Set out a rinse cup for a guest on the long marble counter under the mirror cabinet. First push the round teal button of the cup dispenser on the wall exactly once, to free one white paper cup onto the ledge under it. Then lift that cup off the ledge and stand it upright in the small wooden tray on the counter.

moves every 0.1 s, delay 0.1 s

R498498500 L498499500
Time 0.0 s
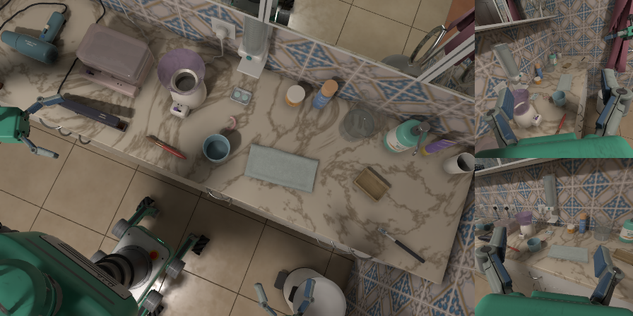C580 R532708214495507600595532502116e510757099 L401688302600507501501496400116e266708303

B503500506
B511500521
B520501538
B527501550
R499499502 L499500502 B529501554
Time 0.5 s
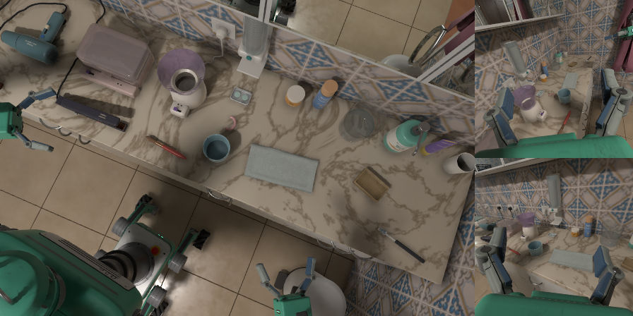C580 R533708230488507599594532510116e518757110 L396688308599507509509496400116e262708300

B526501550
B519501536
B509500517
hold
hold
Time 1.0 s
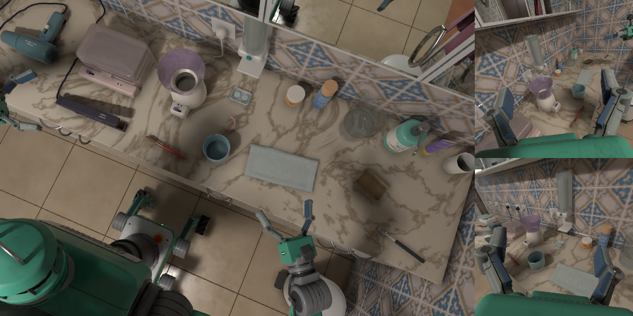C580 R532708258475507597592532521116e534757140 L386688318597507521521496402116e253708291

hold
hold
hold
hold
R496499505499501499460
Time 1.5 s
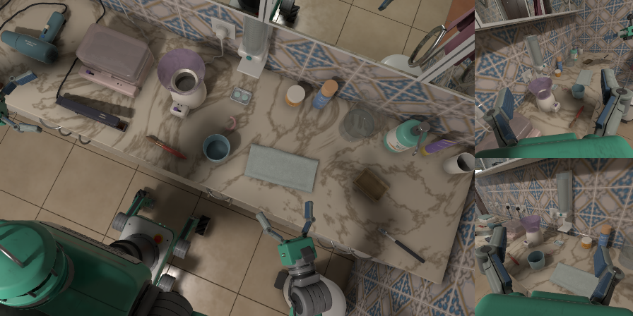C580 R532708257475507597592532521116e534757140 L386688317597507521521496402116e254708291

R494501513498501499460
R489504526495503498460
R485506537493504497500
R482507546492505496460
R481508551491506497460
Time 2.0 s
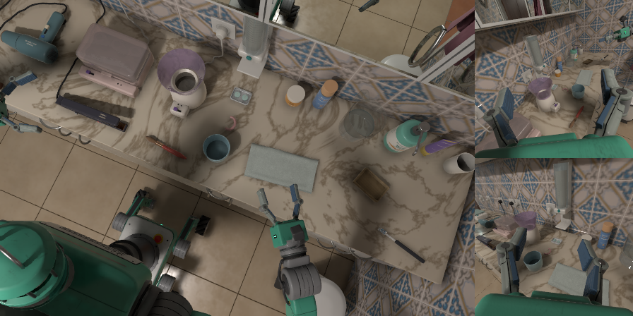C580 R528711270480516597594530515076e539748144 L387688317597507521521496402116e254708291

R479508553490507496460
R479509553490507496460
R480509552491507496460
R480508552491507496464
R480508553490507496500
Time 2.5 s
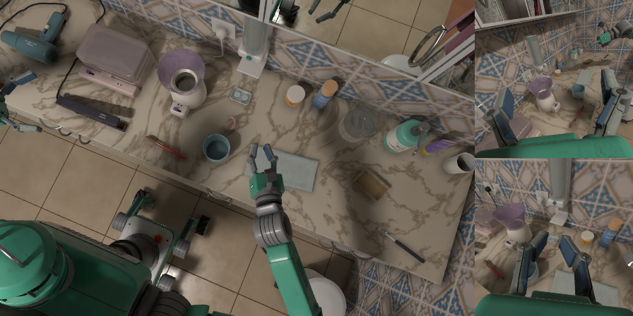C580 R518717298492533594597525499011e547723167 L386688317597507521522496402116e254708291

R480508553490506496500
R481510552491506496500
R483510552491507496500e483470566
R485512552490507496500
R486514553490507496500
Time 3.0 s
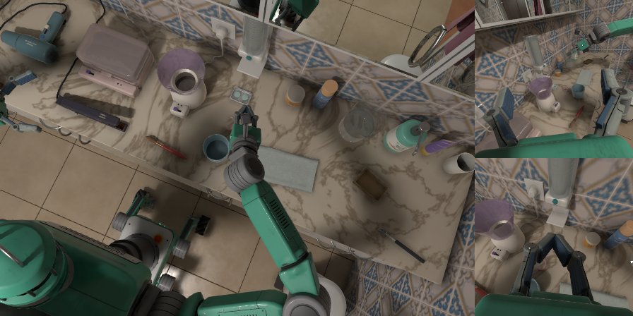C580 R508722327505550586597517485000e543702200 L386688317597507521522496402116e254708291

R490518552490507495500
R493520550490507495500
R497522546491506496500
R501522540492506497500
R505520531493505497500
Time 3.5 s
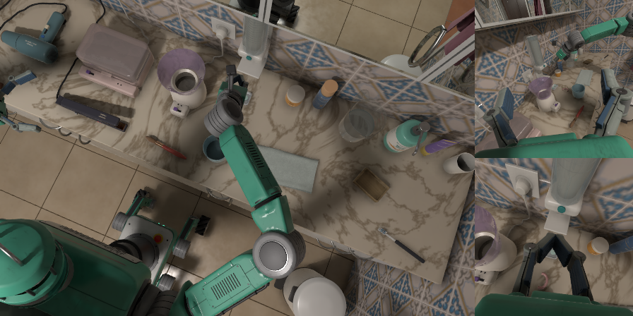C580 R504733353518564575596506472000e527695231 L386688317597507521522496402116e254708291

R506516523495504497500
R506511514497503498500
R505506506
R503501502
R502499499500500500500
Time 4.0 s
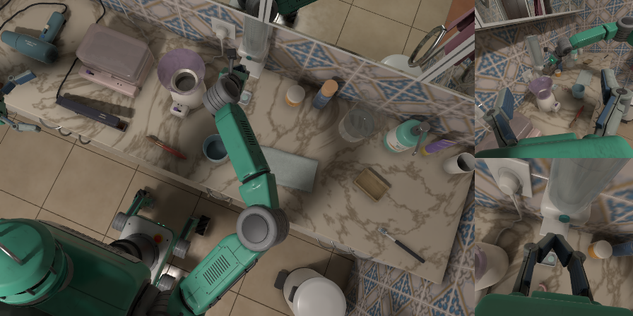C580 R506741363524569569594500467000e518698244 L386688317597507521521496402116e254708291

hold
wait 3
R501498498
R501497498
hold
hold
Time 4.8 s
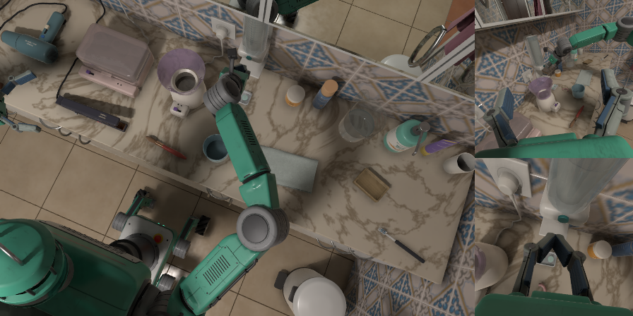C580 R506740363524569568594500467000e518698244 L386688317597507521521496402116e254708291

hold
R506500502
R510502506
R510502509
R507501509
R504498508
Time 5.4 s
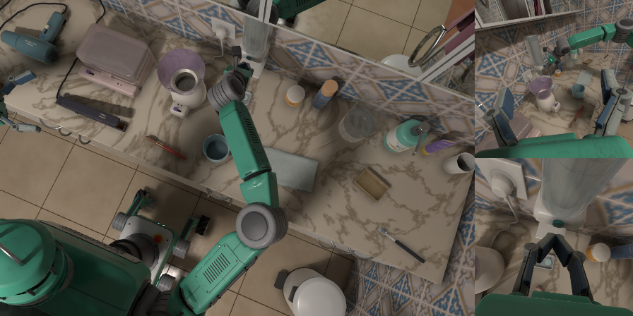C580 R509741366524569568594500467000e518699246 L386688317597507521521496402116e253708291

R503498507
R503498505
R502499503
R501499500
R500499497
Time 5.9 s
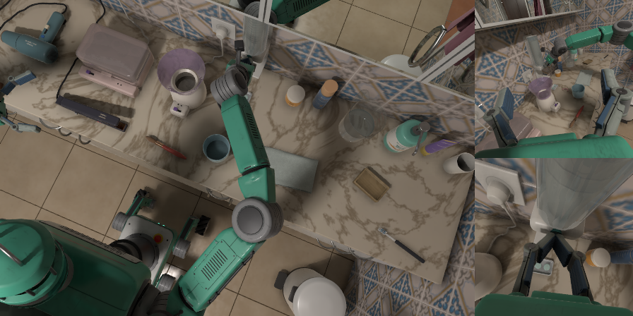C580 R511741369524569568594500467000e516701249 L386688317597507521521496402116e254708291

R498500492502500499500
R496501486504500498540
R495507483508500497540
R496513482512500496540
R497522484515500495540e518513488
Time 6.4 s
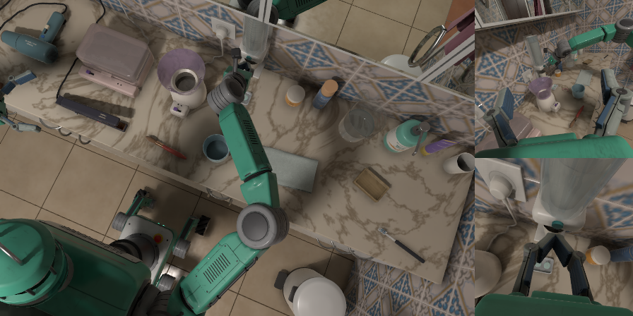C580 R509743365526564572594499467000e519699244 L386688317598507521521496402116e254708291

R498528488515499495540e518524493
R500531494515499495540
R502529499514500495540
R503522503512500496540
R503514504510499497500
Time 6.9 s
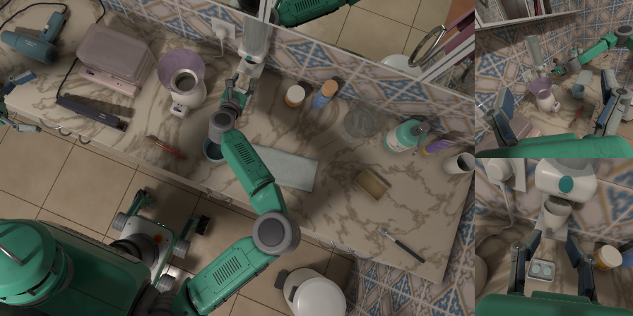C580 R508757361530540586594500467040e528711240 L386688317597507521521496402116e254708291

R502506502506499498500
hold
hold
hold
hold
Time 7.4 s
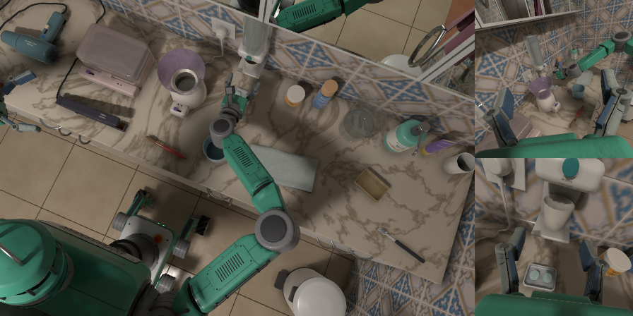C580 R509761362531531590595500468080e529717241 L386688317597507521521496402116e253708291

hold
R503499504
R505499510
R508500520501501500500
R510500528
R511500530
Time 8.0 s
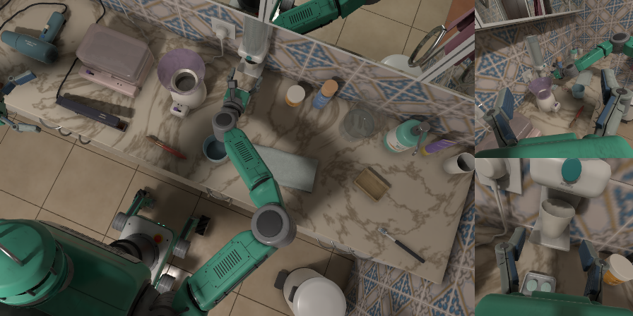C580 R511762369531531590594500467080e527718244 L386688317597507521521496402116e253708291

R510499528
R508499522
R507498517500500500468
R505497510
R503498505
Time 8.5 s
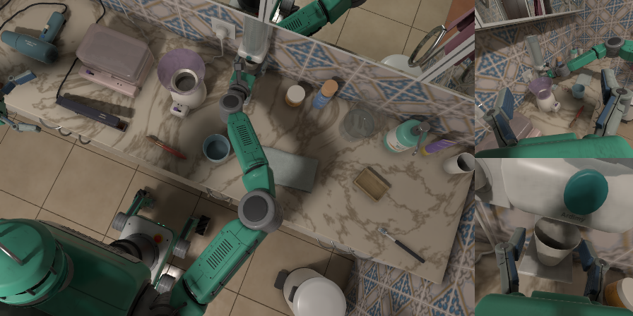C580 R516762382531531590594500467080e519721253 L386688317597507521521496402116e253708291

R501498502
hold
hold
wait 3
R499494495
R497490489500499501500
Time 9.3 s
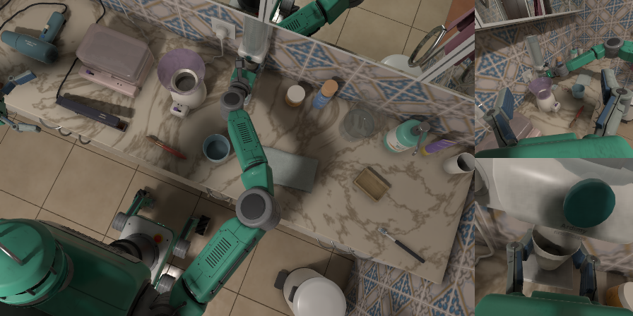C580 R516762383531531590594500467051e518722254 L386688317597507521521496402116e253708291

R493489477
R489491465500500500500
R488491455500502500500
R491490449500504500500
R498490446500505500500
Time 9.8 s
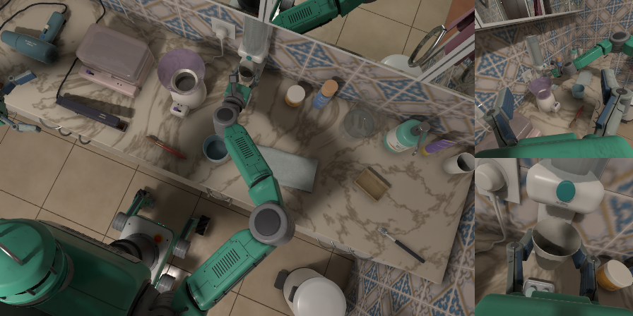C580 R511757367532531590594500466051e526716245 L386688317598507521521496402116e253708291

R507491445500506500500
R520494448500507501500
R532497452500507501500
R541499458500507500500
R545501462500507500500
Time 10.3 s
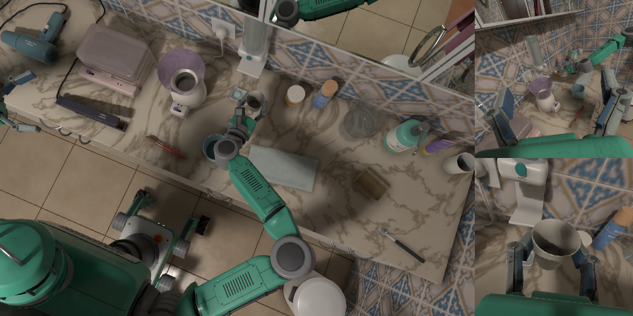C580 R520755340541531586590501456051e538713226 L386688317598507521521496402116e253708291

R548502466500507500500
R549502468500506500500
R549502468500506500500
R550502468500506500500
R549503468500507500500
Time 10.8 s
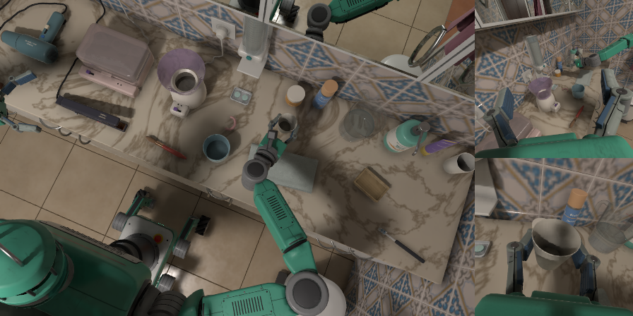C580 R545756323551531580584501446051e546717204 L386688317598507521521496402116e253708291

R549503469500507500500
R548502469500506500500
R548502469500506499500
R548503469500506499500
R548504469500506500500
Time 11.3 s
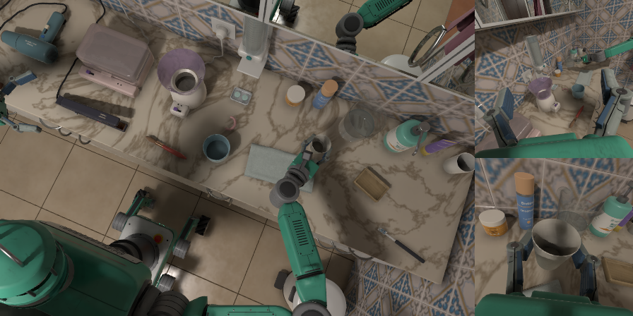C580 R571758307560531574578501437051e549723186 L386688317598507521521496402116e254708291

R548506469500506500500
R547508469500506500500
R546511470500506500500
R545513470500506500500
R541515473500506500500
